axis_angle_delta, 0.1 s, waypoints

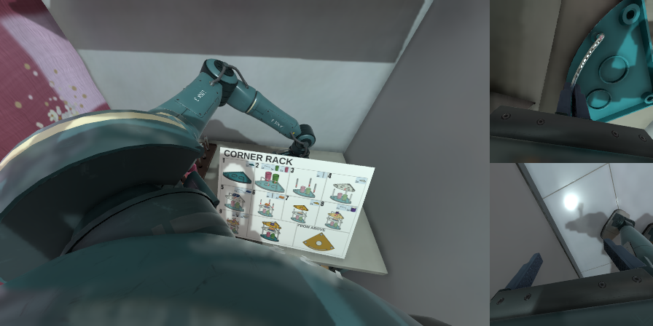R 32 -377 443, 1 -3 -100, -53 85 -3, 110. L 486 280 859, 0 0 -100, 71 71 0, 4. Base. Head 52 46. Camera 79 63 1384, 43 55 -72, 78 -62 0

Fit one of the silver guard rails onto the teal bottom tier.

right position: 0.1 0.1 0.1; rotation: -0.27 -0.13 0.95 0.5
left position: 0.0 0.0 -0.2; rotation: -0.11 -0.83 -0.55 0.3; gripper: 0.0
base: -0.1 0.0 0.0
head: -0.4 0.0
